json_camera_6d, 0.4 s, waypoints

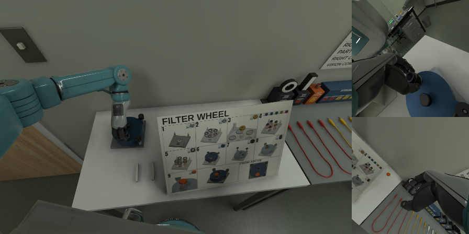R 507 -34 379, 0 61 79, -21 -77 60, 34, tips 15 22 125, 24 72 125, 6 71 125. L -206 61 633, -1 62 79, -7 -79 61, 32, tips 15 -24 124, 24 -71 125, 6 -70 125. Base. Head 10 52. Camera 621, 0 -61 -79
{"right": {"position": [0.507, -0.034, 0.379], "rotation": [-0.977, 0.168, -0.134, -0.215, -0.773, 0.597], "gripper": 0.034, "thumb": [0.015, 0.022, 0.125], "index": [0.024, 0.072, 0.125], "middle": [0.006, 0.071, 0.125]}, "left": {"position": [-0.206, 0.061, 0.633], "rotation": [-0.997, 0.054, -0.052, -0.074, -0.786, 0.614], "gripper": 0.032, "thumb": [0.015, -0.024, 0.124], "index": [0.024, -0.071, 0.125], "middle": [0.006, -0.070, 0.125]}, "base": [0.000, 0.000, 0.000], "head": [0.181, 0.909]}

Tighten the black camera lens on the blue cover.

{"right": {"position": [0.506, -0.034, 0.378], "rotation": [-0.977, 0.168, -0.133, -0.215, -0.773, 0.598], "gripper": 0.035, "thumb": [0.015, 0.022, 0.124], "index": [0.024, 0.072, 0.125], "middle": [0.006, 0.071, 0.125]}, "left": {"position": [-0.208, 0.060, 0.634], "rotation": [-0.519, 0.675, -0.525, -0.855, -0.410, 0.317], "gripper": 0.036, "thumb": [0.015, -0.021, 0.124], "index": [0.024, -0.073, 0.125], "middle": [0.006, -0.073, 0.125]}, "base": [0.000, 0.000, 0.000], "head": [0.180, 0.909]}
